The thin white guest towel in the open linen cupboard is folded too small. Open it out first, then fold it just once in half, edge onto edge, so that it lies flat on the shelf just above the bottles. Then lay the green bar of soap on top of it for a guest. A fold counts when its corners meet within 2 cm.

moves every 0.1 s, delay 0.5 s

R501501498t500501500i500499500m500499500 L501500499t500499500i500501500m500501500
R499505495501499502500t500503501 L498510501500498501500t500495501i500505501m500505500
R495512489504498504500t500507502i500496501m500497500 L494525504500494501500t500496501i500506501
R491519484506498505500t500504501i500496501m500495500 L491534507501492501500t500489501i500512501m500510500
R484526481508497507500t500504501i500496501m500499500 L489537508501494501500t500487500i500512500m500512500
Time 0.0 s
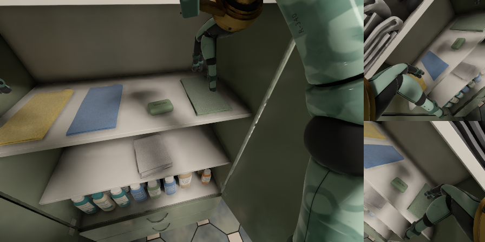C542 R512533321500600500477500597080t513490603i518589604m503590605e545529273 L438526283500600500523500403080t513510603i518411604m503411605e430528233

R478531480509496509500t500499500i500498500m500499500 L488538508501495501500t500488500i500511500m500512500
R479532479509497509500t500501500i500499500m500499500 L488540509500494501500t500490500i500510500m500512500
R485527481507498507500t500504501i500497501m500497500 L491537508500495501500t500498500i500501500m500502500
R493515489503498504500t500510501i500495501m500496500 L496521503t500493500i500504500m500502500
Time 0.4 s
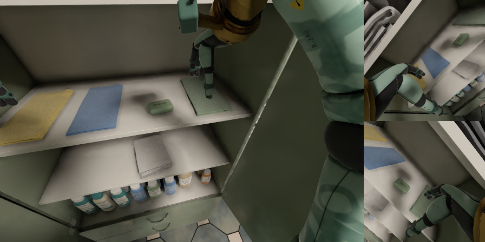C542 R509538318495600505475494597079t513495605i518586605m503587605e556530273 L435535285498600500530501405075t513505604i518419606m503416605e422532231

Rt500498500i500501500m500499500 Lt500496500i500504500m500505500
R502501499t500496499i500502499 Lm500505500
Rt500499500i500499500m500498500 L502499499t500497500i500503500m500505500
Rt500500499i500500499m500499500 Lt500496500i500503500m500501500
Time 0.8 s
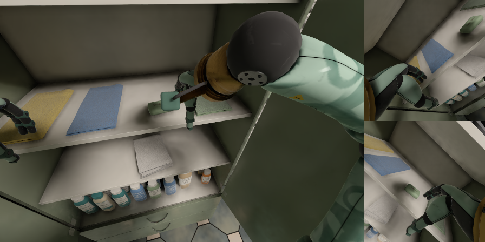C542 R500550310483597519473477594075t513496605i518583606m503585605e567533272 L430552290497600501538502407049t513492605i518431606m504430605e413540230

Rt500503500i500499500m500498500 Lt499500500i500501500m500501500
R502500498t500497499i500501500 Lt500499500m500501500
Rt500499500i500498500m500498500 L502500498
Ri500499500m500499500
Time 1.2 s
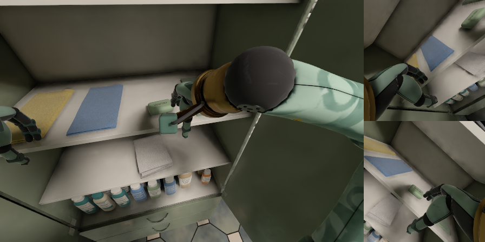C542 R500552309481596519473477593073t513496605i518582606m503583605e567534272 L429554290497600501538502407041t513488605i518435606m504434605e412541230

Rt500503500i500499500
Rt500507501i500497501m500498500
Rt500511501i500494501m500496500
R501502499t500498499i500501499m500501500 L501501499
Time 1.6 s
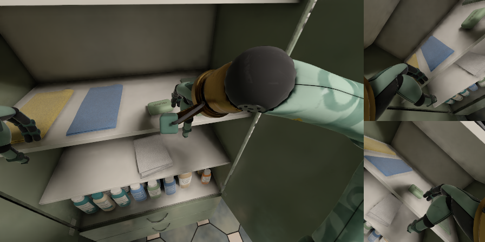C542 R500552309482597518473477593071t513497605i518581606m503581605e568534272 L429554290497600501538502407038t513486605i518436606m504435605e412541229

R501507499t500495499i500503499m500502500e499507501 L501506499e501505502
R502512499e499514501 L501512499e502512502
R502517499e499519501 L501517499e502518503
R501522499e499521501 L502522499e500521502
R501526499e500522502 L502526499e499523501
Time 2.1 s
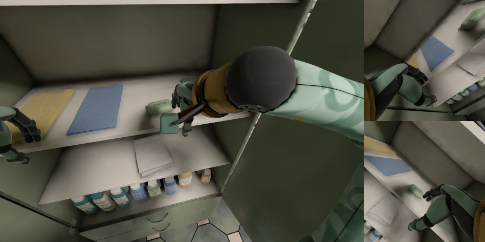C542 R500552309482597518473477593060t513505606i518576606m504578605e568534272 L429554290497600501538502407038t513486605i518436606m504435605e412541229

R501525498e500522502 L501524498e499522501
R501523498e500522502 L501522498e499521502
R502519499e499520502 L501520498e501520502
R502519499e499520501 L501519499e501519502
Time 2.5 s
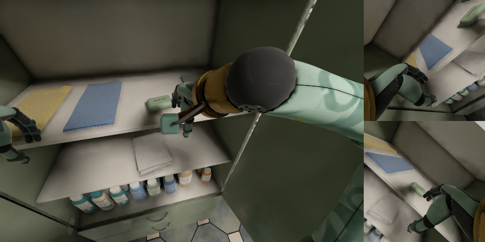C542 R500552309482597518473477593069t513498605i518580605m503581605e568535272 L429554290497600501538502407038t513486605i518436606m504435605e412542230

R501520499e499520501 L501520499e501519502
R501519499e498520501 L501519499e501519503
R501519499e499520501 L501519499e501519503
R501520498e499520502 L502520499e501519502
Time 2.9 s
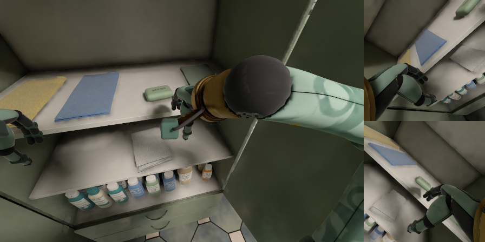C542 R500554309482597519473477593070t513498605i518580605m503581605e568536272 L429555290497600501538502407038t513486605i518436606m504435605e412542229

R501520498e499520502 L501520499e501519502
R501520499e499520501 L501519499e501519502
R501520499e499520501 L501519498e501519502
R502519499e499520501 L501519498e501519502
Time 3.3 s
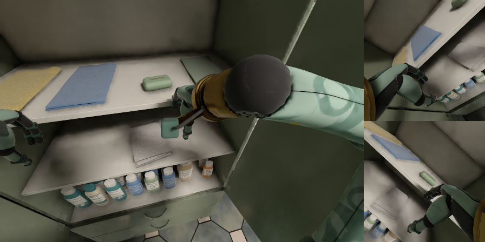C542 R500553309482597518473477593070t513498605i518580605m503581605e568535272 L429555290497600501538502407038t513486605i518436606m504435605e412542229

R502519499e499520501 L501519499e501519502
R501519499e499520501 L502519499e501519503
R501517499e498520501 L502517499e502518503
R501513499e497518501 L501513499e504515503
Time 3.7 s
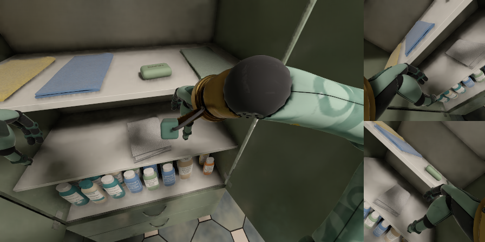C542 R500554309482597518473477593070t513498605i518580605m503581605e568535272 L429555290497600501538502407038t513486605i518436606m504435605e412542229

R501507499e498510501 L501507499500499500500e503509503
hold
L501500499
hold
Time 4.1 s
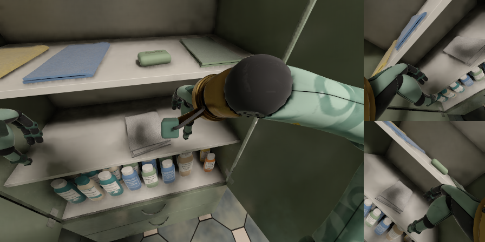C542 R500553309482597518473477593070t513498605i518580605m503581605e568535272 L429555290497600501538502407038t513486605i518436606m504435605e412542230

hold
R490513513504499506500 L496516505499498501500
R479524527508496511500 L492530511499496502500
R472526533509495513500 L491532512500495502500
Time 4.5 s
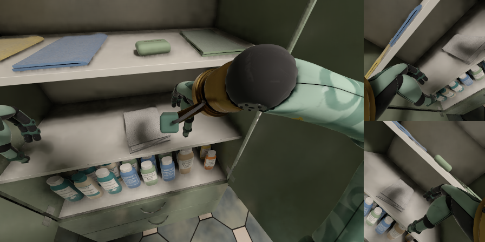C542 R500552309482597518473477593070t513498605i518580605m503581605e567534272 L429553290497600501539502408038t513486605i518436606m504435605e412540230

R470523533509495514500 L493527510501496502500
R470521531509494515500 L494524507501498502500
R471519532508494515500 L494523505501499502500
R472519534508494516500 L494524504502499502500
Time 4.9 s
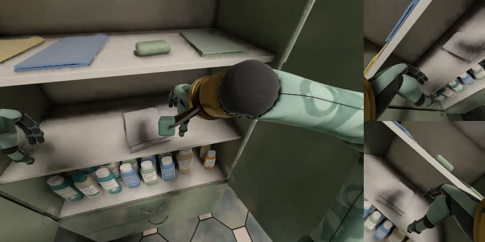C542 R495557316474594523472469591070t513498605i518580605m503581605e567537276 L427560293495600500541502409038t513486605i518436606m504435605e410543231

R475521537508495516500e485537529 L494526504
R478522539508495516500e485545529 L494529505501500499500
R482522537507495515500e485546524 L494529505502501498500
R491515522505497509500 L496518502
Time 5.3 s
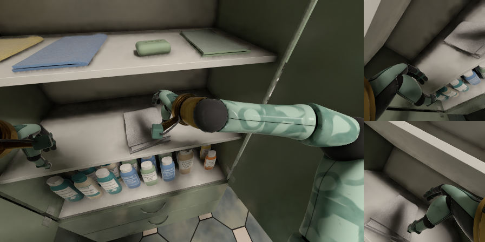C542 R481566331453582531474453584070t513498605i518580605m503581605e563543285 L424571296492600500545504411038t513486605i518436606m504435605e408547231

R499505506
R502499499501500501500 L502499497500500500500
R502499498
hold
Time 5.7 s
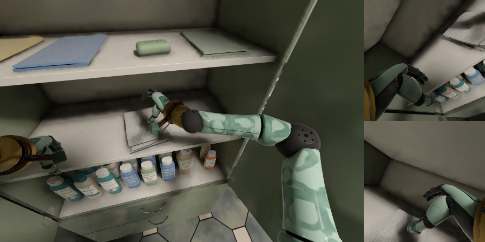C542 R470575347433566534479439577070t513498605i518580605m503581605e557560296 L421584299493600503545506411038t513486605i518436606m504435605e404553230

R499499500500499501500
R494494500501497504500
R488488498503495507500e491500501
R483483496503491508500e487497501
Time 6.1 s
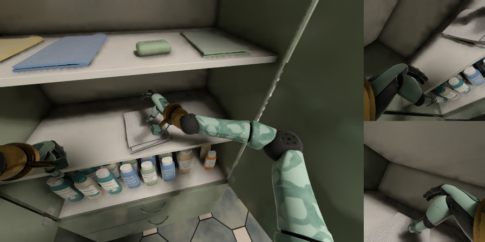C542 R469576349431563535480437575070t513498605i518580605m503581605e556563297 L420586299493600503545506411038t513486605i518436606m504435605e403554230

R479482493503487508500e484497501
R476484489502484507500e482499501
R474491486499482503500e478500501
R475500484496481498500
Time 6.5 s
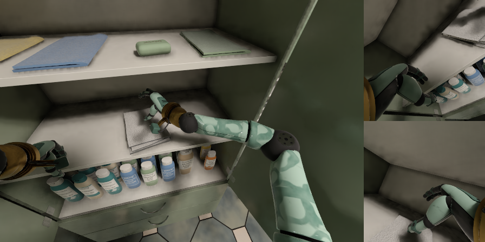C542 R466573349426559533481434573070t513498605i518580605m503581605e554563297 L420586299493600503545506411038t513486605i518436606m504435605e403554230

R479511485492483491500e473500499
R486522489489489483500e473499497
R495530496486497477500e472500496
R506533505484506473500e472500494
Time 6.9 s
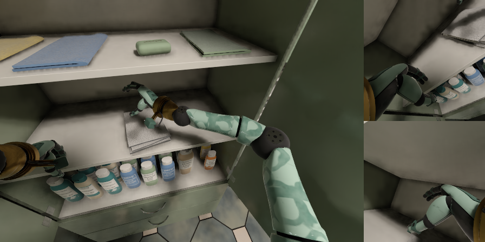C542 R454566345416552515470431566070t513498605i518580605m503581605e547561298 L420585299493600503545506411038t513486605i518436606m504435605e404554230

R516532512484515472500e472500493
R525527518486523474500e473502493
R531519520490529477500e476502492
R534511519494531481500e479501492
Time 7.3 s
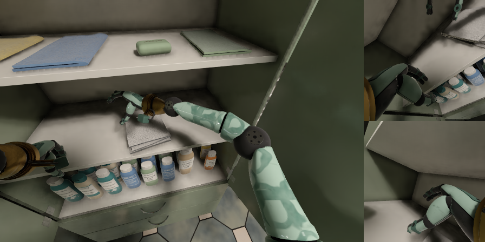C542 R447576340430570491444453569070t513498605i518580605m503581605e536560296 L420585299493600503545506411038t513486605i518436606m504435605e404554230

R534504516497530485500e481502492
R530501511499527490500e483502494
R523499506500521493500e487504494
R515498502501512496500e491504497
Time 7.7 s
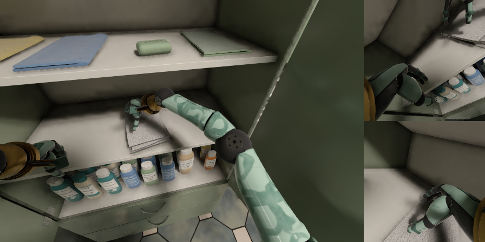C542 R458588348459591491460491591070t513498605i518580605m504581605e526559293 L421585299493600503545506411038t513486605i518436606m504435605e404554230

R508500499500505499500
hold
hold
hold
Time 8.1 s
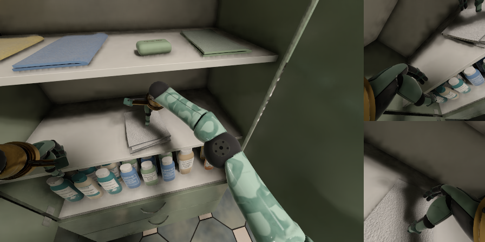C542 R470589356473596502498497600070t513498605i518580605m504581605e521559291 L421585299493600503545506411038t513486605i518436606m504435605e404554230

R503501496
R501502491500501499500
R497506480500504496500
R494508471500506495500
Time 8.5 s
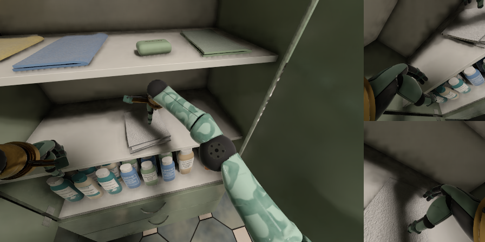C542 R471589356474597503502498600070t513498605i518580605m504581605e519560290 L421585299493600503545506411038t513486605i518436606m504435605e404554230

R493509467500507494500
R494510472499507495500
R497511485
R501511495
R503510499
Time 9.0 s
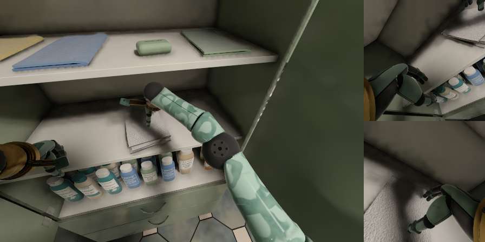C542 R469590351478598504506497600070t513498605i518580605m504581605e522555289 L420585299493600503545506411038t513486605i518436606m504435605e404554230

R503508499
hold
hold
hold
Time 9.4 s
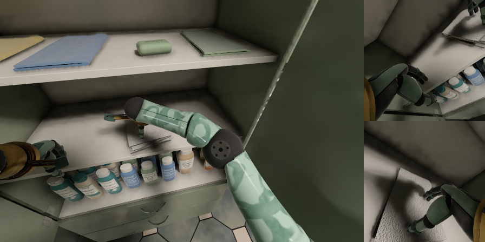C542 R467595343484599505514497599070t513498605i518580605m504581605e521554288 L421585299493600503545506411038t513486605i518436606m504435605e404554230

hold
R502504499
R502506499t499501500m499500500
Rt498501500
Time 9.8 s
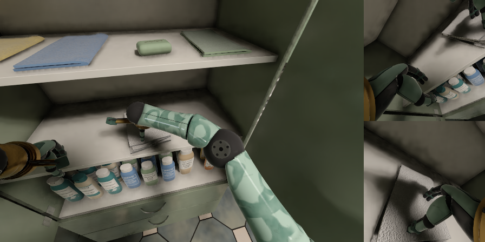C542 R467597343484599505514498599070t513498605i518580605m504581605e521554289 L421585299493600503545506411038t513486605i518436606m504435605e404554230

R502505499
hold
hold
R510504499500492498500m499500501
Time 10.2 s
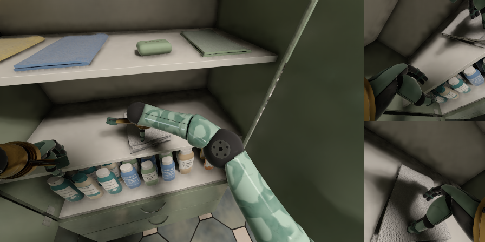C542 R467598343484599505514498599070t513497605i518580605m504581605e521554289 L421585299493600503545506411038t513486605i518436606m504435605e404554231

R518503499500484497500
R523503500499482497500t496501500m498500501e530498511
R523504501499482497500
R522504501500481496500t495501499
R521504500500481496500
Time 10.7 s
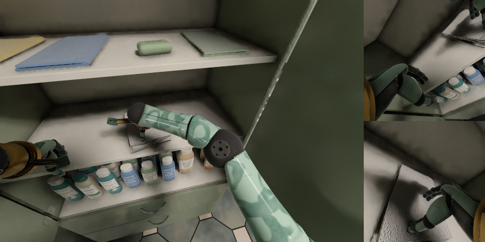C542 R468598344484599504512498599071t514498605i518581605m504581605e523553290 L421585300493600503545506411038t513486605i518436606m504435605e404554231

R521504501500481497500t494501499
R521504502501481497500t494500500
R521504502501481496500
R520504502501482496500m499499500
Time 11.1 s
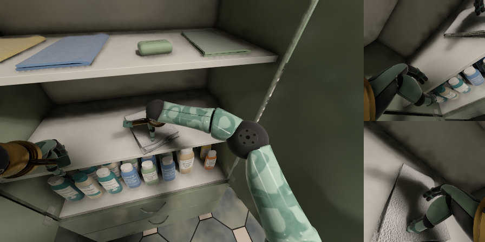C542 R476598344487599500485498599070t515498605i518581605m504581605e537552294 L421585300493600503545506411038t513486605i518436606m504435605e404554231

R520504502501482497500
R520504502501481497500t497500500
R519504502501481497500
R519504502501481497500t498499500
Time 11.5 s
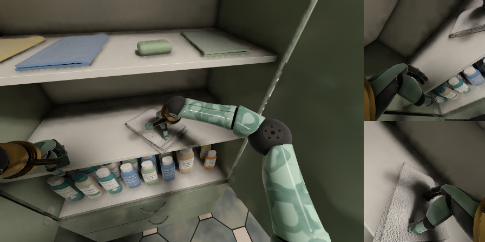C542 R484598345492600499457498590070t512498604i517581605m503581605e547553295 L421585300493600503545506411038t513486605i518436606m504435605e404554231

R519504503502481497500i501500501
R518504503502482498500m500498500e506515504
R518504502502482498500
R518504502502481498500i501499500
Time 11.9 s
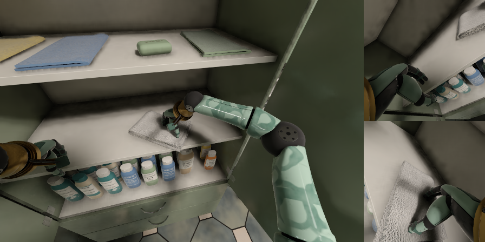C542 R492598345497600499434499575070t511499604i517581605m503582605e554557296 L421585300493600503545506411038t513486605i518436606m504435605e404554231

R517504503503481498500t500499500i500501500m500498500
R517504503503481498500t501504500i500498500
R517504502503481498500t501509501i500495501m500496500
R515502501502483499500t500510500i500493501m500495500
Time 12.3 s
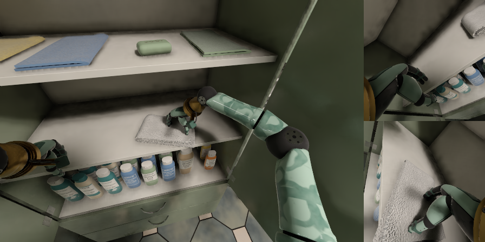C542 R498597347500600502416499554070t512499605i518582606m503582605e558561297 L420585300493600503545506411038t513486605i518436606m504435605e404554231

R510494501501489499500t499506500
R508486501501495499500t499505499i500494500m500496500
R517487501502496500500t499506500i500493500m500495500
R530491501504495500500t500506499i500494499m500495500
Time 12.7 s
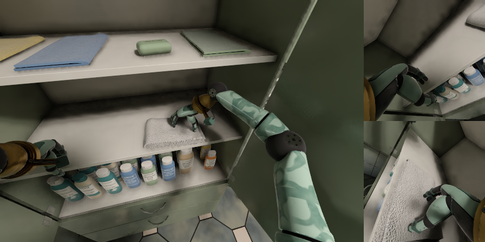C542 R505597348501600506404500528067t513502605i518582606m503582605e558564298 L420585300493600503545506411038t513486605i518436606m504435605e404554231

R537494501505494499500t500507499i500493499m500494500
R535497501504493499500t499498499i500499499m500495500
R522499501t499497500i500501500m500499500
R507500499501499500500t499495500i500499500m500497500
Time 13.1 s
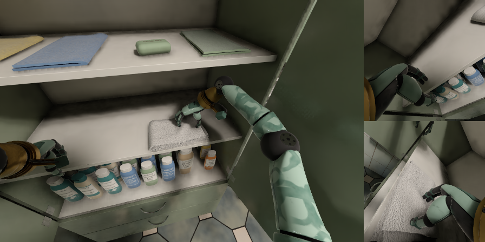C542 R509593349501600508401500514053t513510605i518575606m503576605e556562297 L420585299493600503545506411038t513486605i518436606m504435605e404554230

hold
hold
hold
hold
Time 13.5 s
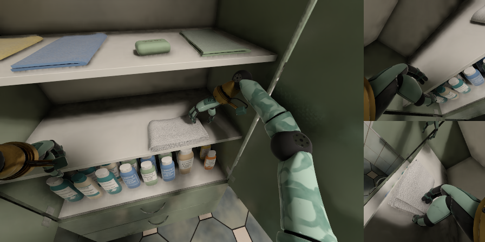C542 R523591351501599514400500504042t513515604i517569605m503570605e559562296 L420585299493600503545506411038t513486605i518436606m504435605e403554230

hold
R500501496
hold
hold
